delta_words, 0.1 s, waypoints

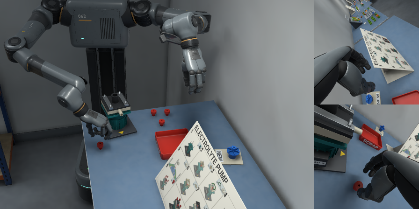R -222 993 1177, 0 100 1, 100 0 -10, 41, tips 17 18 123, 26 75 124, 6 76 124, -13 41 63. L 132 700 1105, 1 100 1, -35 -1 94, 33, tips 16 -22 124, 26 -72 125, 6 -72 125, -13 -41 67. Base. Camera 1066, 1 58 82, 100 -2 0

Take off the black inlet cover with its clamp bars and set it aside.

R right 9 up 102 away 28 cw 18 tipleft 1 open 1t500500500i500500500m500499500r500500502 L away 1 cw 1 open 1t500500500i500500500m500500500r500500500 B500500500
